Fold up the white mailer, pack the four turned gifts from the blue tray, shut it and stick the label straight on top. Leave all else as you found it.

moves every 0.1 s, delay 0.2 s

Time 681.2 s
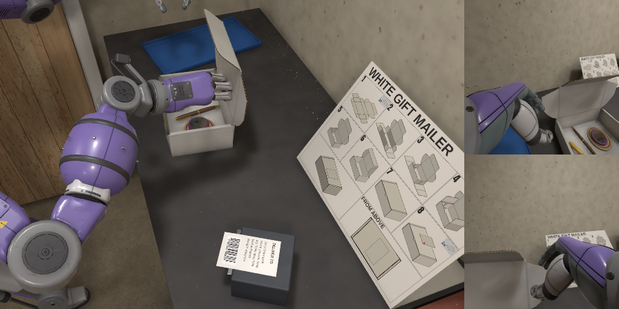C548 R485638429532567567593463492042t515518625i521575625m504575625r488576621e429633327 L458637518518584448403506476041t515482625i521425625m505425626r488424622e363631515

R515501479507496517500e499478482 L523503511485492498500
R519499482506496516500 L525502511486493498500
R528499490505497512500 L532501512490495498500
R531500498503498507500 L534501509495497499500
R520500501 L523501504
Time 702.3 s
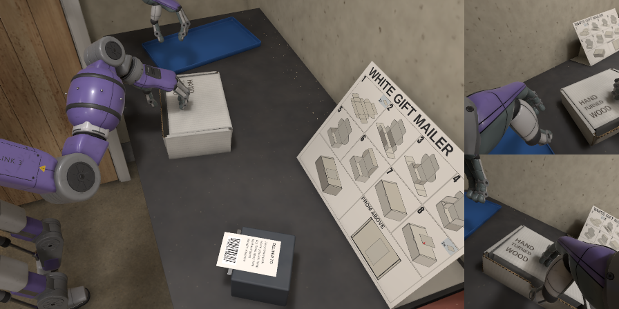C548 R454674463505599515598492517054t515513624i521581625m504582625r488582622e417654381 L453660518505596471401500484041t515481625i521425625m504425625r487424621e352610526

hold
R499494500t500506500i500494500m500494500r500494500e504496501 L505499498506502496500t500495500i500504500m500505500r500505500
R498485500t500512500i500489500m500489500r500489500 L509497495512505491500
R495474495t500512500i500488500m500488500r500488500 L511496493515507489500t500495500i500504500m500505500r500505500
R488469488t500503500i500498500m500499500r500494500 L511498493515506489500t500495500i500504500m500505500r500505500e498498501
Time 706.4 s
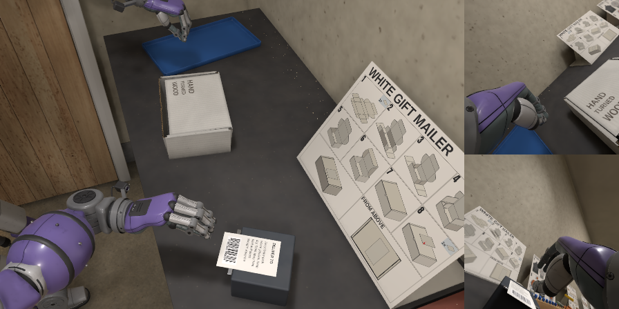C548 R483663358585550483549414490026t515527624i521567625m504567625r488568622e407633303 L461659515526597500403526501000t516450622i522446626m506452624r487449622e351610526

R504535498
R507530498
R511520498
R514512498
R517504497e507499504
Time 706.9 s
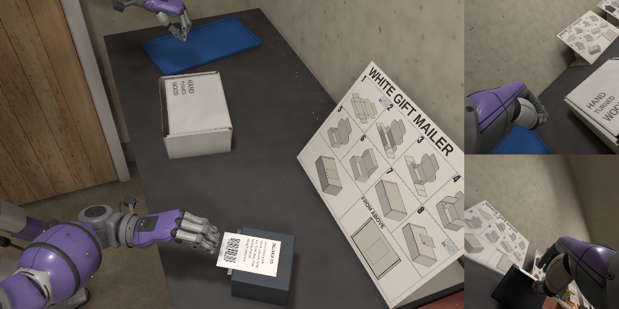C548 R485676357585550483549413490026t515527624i521567625m504567625r488568622e406639306 L461659515526597500403526501000t516450622i522446626m506452624r487449622e351610526

R517502497
R511500497
R504499499
hold
hold
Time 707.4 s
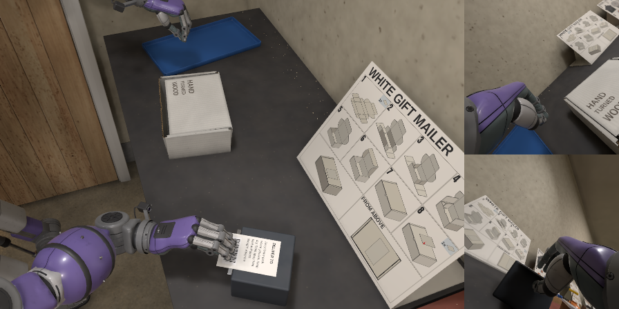C548 R492678356585550483549414490026t515527624i521567625m504567625r488568622e408640308 L461659515526597500403526501000t516450622i522446626m506452624r487449622e351610526

Rt500504500i500498500m500497500r500497500
Rt500506500i500495500m500495500r500495500
Rt500506500r500495500
Rt500505500i500495500m500495500r500494500
Rt500505500i500495500m500495500r500494500
Rt500505500i500495500m500495500r500494500
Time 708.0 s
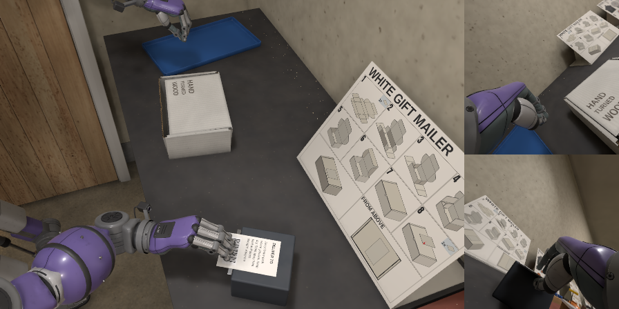C548 R492678356585550483549414490016t515532625i521563625m504563625r488563622e408640308 L461659515526597500403526501000t516450622i522446626m506452624r487449622e351610526

Rt500505500i500495500m500495500r500494500
Rt500505500i500495500m500495500r500494500
Rt500505500i500495500m500495500r500495500
Rt500505500i500494500m500495500
Rt500505498i500498499m500499499
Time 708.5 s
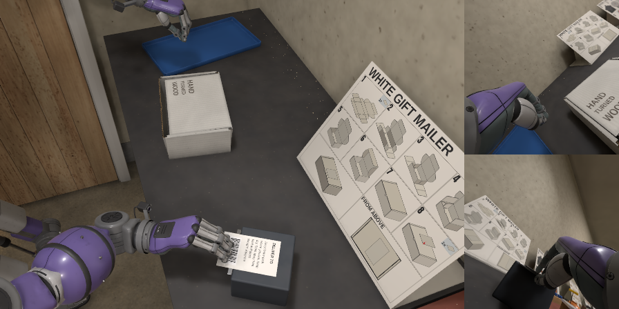C548 R492678356585550483549414490002t515539625i521556626m504556626r487554622e408640308 L461659515526597500403526501000t516450622i522446626m506452624r487449622e351610526

Rt501511496i500496498m500498498r500497499
Rt502516493i499493496m501497497
Ri499492496m501496497r501496498
Ri499491497m501495498
Rt501513495
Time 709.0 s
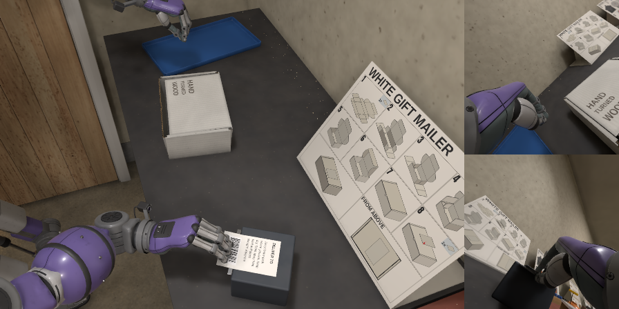C548 R492677356585550482549413490000t515541624i521555625m504555625r487553622e408640308 L461659515526597500403526501000t516450622i522446626m506451624r487449622e351610526

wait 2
R493502502
R486502503
R480501505
R476499506
R476496506
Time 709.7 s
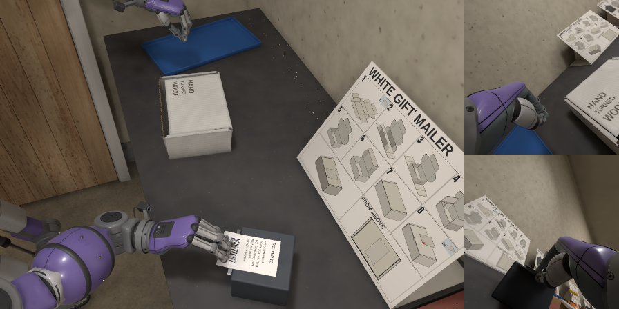C548 R492677356585550482549413490000t515542624i521555626m505555626r488553622e408640308 L461659515526597500403526501000t516450622i522446626m506452624r487449622e351610526

R479492505
R486483503t501510497i500491496m500495498
R490472502
R492459500e503479487
R493452503500499499500e505476487
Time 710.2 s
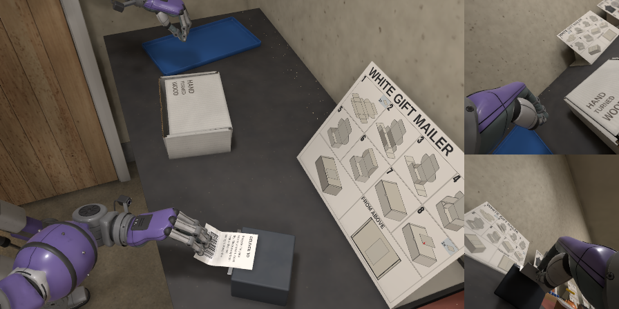C548 R481674359585550483549414490000t515543623i521554626m505554625r488549621e405639305 L461659515526597500403526501000t516450622i522446626m506452624r487449622e351610526

R494461518499498498500
R494477536498497498500
R494491548498496497500
R493494555498496496500e512532536
R492497555498495496500e512530539
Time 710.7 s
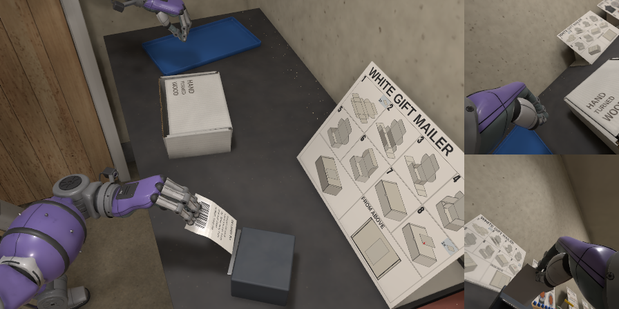C548 R478655366586549484548413492000t515543624i522553625m504554625r488549621e407635304 L461659515526597500403526501000t516450622i522446626m506451624r487449622e351610526

R492496556498495496500e512527541
R492497554497495497500e509523541
R493496555497495497500t502512495i499493497e509520543
R493499555498495497500e507517543
R493501554498495496500e506515543
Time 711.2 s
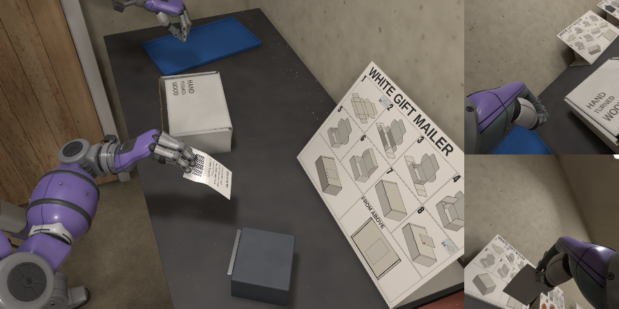C548 R474653394590543489543410499000t515542624i522553625m504554625r488549621e413649324 L461659515526597500403526501000t516450622i522446626m506452624r487449622e351610526

R492502554498495496500e504512543
R492505554498494497500e502511544
R492505553498495497500e500508543
R491505554498495497500e499506545
R491504555498495497500e498503545
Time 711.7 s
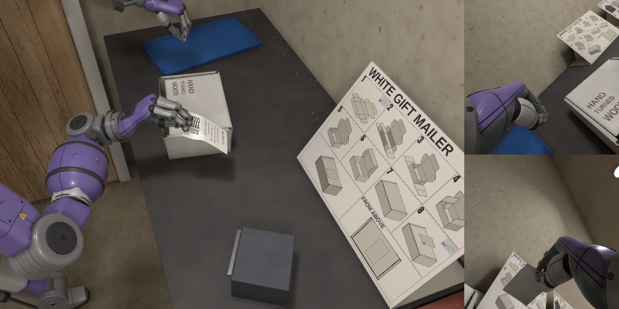C548 R471653422593537495537407506000t515543624i521553625m504554625r488549621e416657347 L461659515526597500403526501000t516450622i522446626m506452624r487449622e351610526

R492505554497494497500e497501544
R492506554497495496500e495498545
R493506550498495497500e494496543
R495503533t502511496m500495497
R498501512500498500500
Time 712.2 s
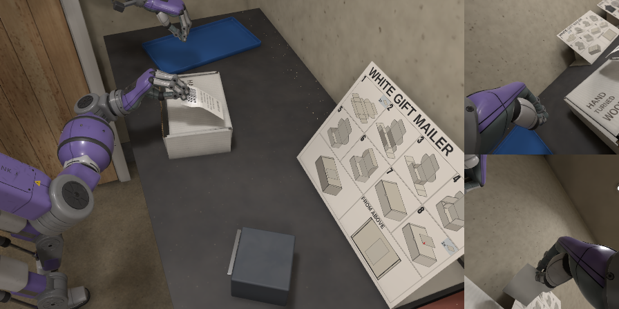C548 R467655451595530501530406514000t515543624i521553625m504554625r488549621e415658371 L461659515526597500403526501000t516450622i522446626m506452624r487449622e351610526

hold
hold
R499506499504499501500 L508499484500504501500
R498511499509498501500 L515499467499507502500
R497514498511498501500 L520498456499509502500
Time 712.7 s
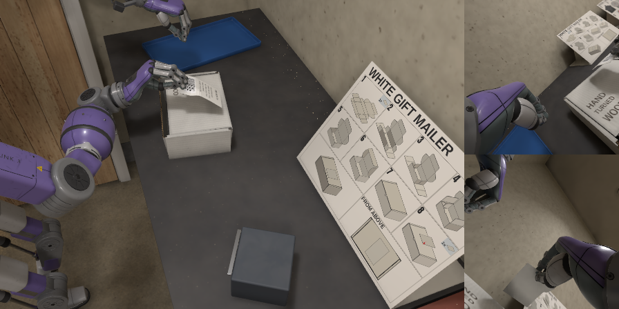C548 R466656459596529504528405515000t515543624i521553625m504553625r488549621e414657378 L461659515526597500403526501000t516450622i522446626m506452624r487449622e351610526

R498513498510498501500 L520499456499509502500
R497513499506499501500 L520498456499509502500
R496513499 L519498457498508503500
R494513498 L519500456498509503500e530500486
R494512498 L519503457499509502500e530501485
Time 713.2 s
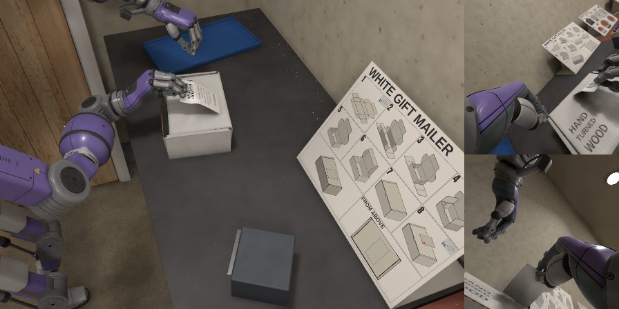C548 R465662459595529511529404502000t515543624i521553625m504553625r488549621e411660378 L469658495522597495404523514000t516450622i522446626m506452624r487449622e364613522

R495512498 L518508458499508502500e529504483
R496514499 L518512458499508502500e529507480
R496513500 L518513459499508502500e529507477
R496513500 L517514461499508502500e527508477
R498508500 L512517474e517509483
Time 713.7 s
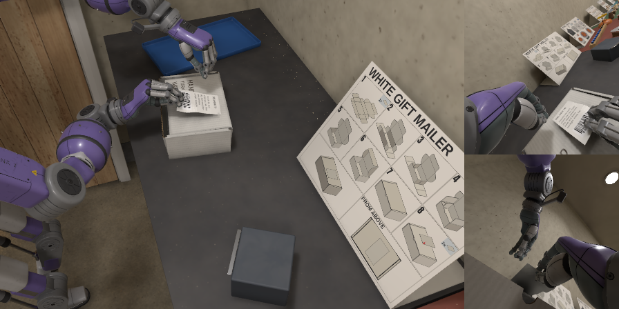C548 R462669458595529511529404502000t515543624i521553625m504553625r488549621e408661379 L479661472516598489406519529000t516450622i522446626m506452624r487449622e379614513

L505518491
L500520500
L499521501
L500518499
L501514499
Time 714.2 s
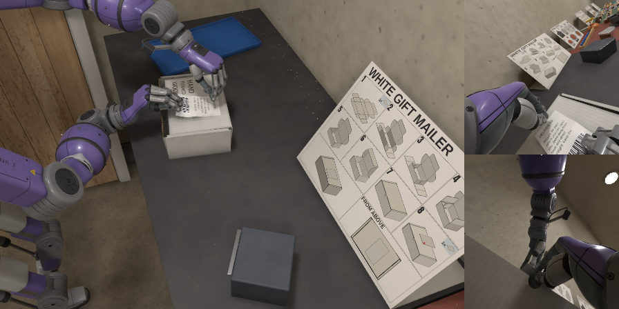C548 R461672458595529511529404502000t515542624i521553625m504553625r488549621e406662379 L483669462514598488408517535000t516450622i522446626m506452624r487449622e387619506

L500513500
L499515502
L499516502
hold
hold
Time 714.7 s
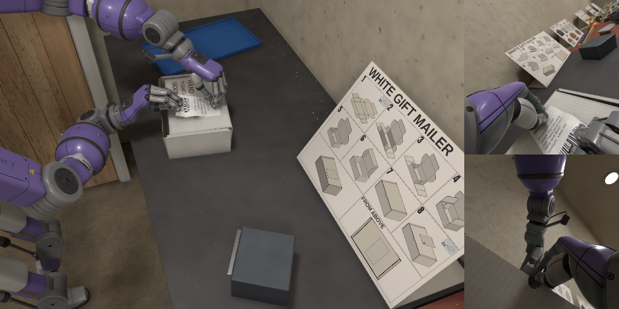C548 R461672458595529511529404502000t516542624i521553625m504554625r488549621e406662379 L483674461515598487408519535000t516450622i522446626m506451624r487449622e386621504

R498498501t501506498i499496499m500498499
R497495501t501500500i500499500m500499500
R497493500t500499500i500501500m500501500r500501500
R496492500t500499500i500503500m500502500r500502500
R492494500t499500499i500504500m500504500r500503500
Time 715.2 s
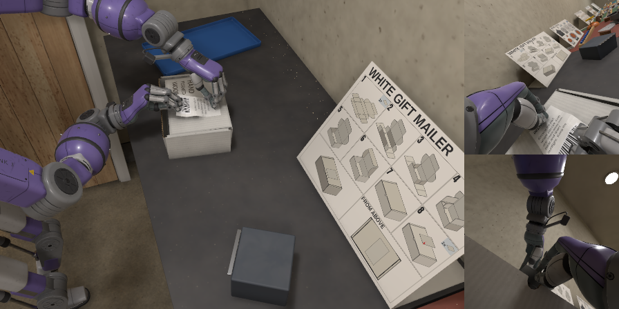C548 R461672458595530510529404502000t516541624i521553625m504554625r488549621e407662379 L483674461516598488408519535000t516450622i522446626m506451624r487449622e386622504

R488496500t499501498i500504500m500504500r500504500
R484497500t498496498i500509500m500509500r500509500
R481496500t498497497r500510500
R480496499t497498497r499511501
R482497499t497501497m500502501
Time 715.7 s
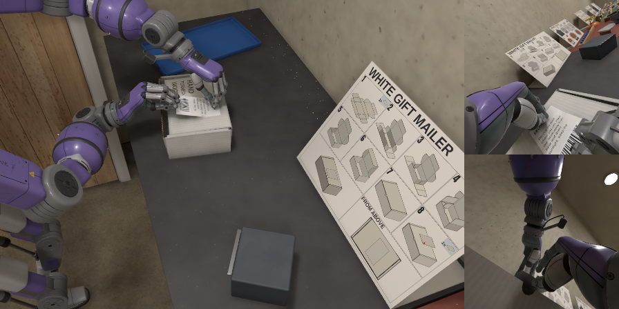C548 R459670457595529510529404502014t517530626i521558625m504559625r488554620e406663378 L484674461516598488408519535000t516450622i522446626m506451624r487449622e386621505

R491499499t499501500
L498515501
hold
hold
hold
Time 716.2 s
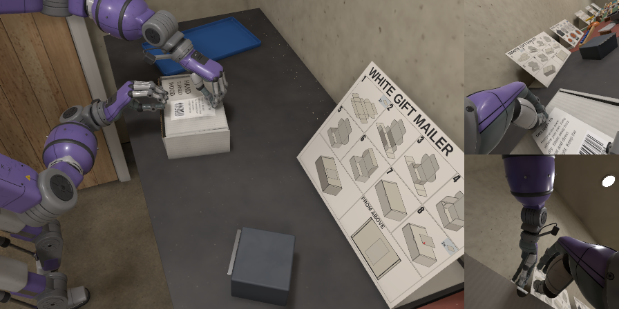C548 R452668457595529511529404502021t514528624i521564625m504565626r487565621e404664377 L484674461516598488408519535000t516450622i522446626m506451624r487449622e386622504

hold
R503501501
R503501502
hold
R502501501
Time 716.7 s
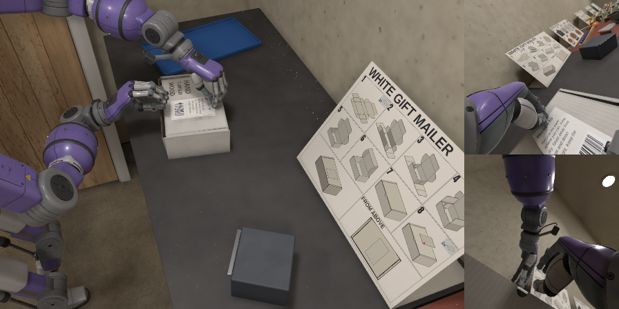C548 R452668457595529511529404502021t514529624i521564625m504565626r487565621e404664377 L484674461516598488408519535000t516450622i522446626m506451624r487449622e386622504

hold
hold
R482495496e498502495 L495513501
R465489489e494506488 L493511500
R466484475e496507476 L490508500t505467477
